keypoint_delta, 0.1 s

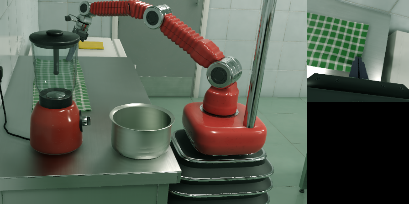R -391 670 2149, -35 93 -10, -28 0 96, 2. Camera 693, 3 38 92, 100 -7 0

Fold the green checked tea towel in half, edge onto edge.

R499499502512501461490501538
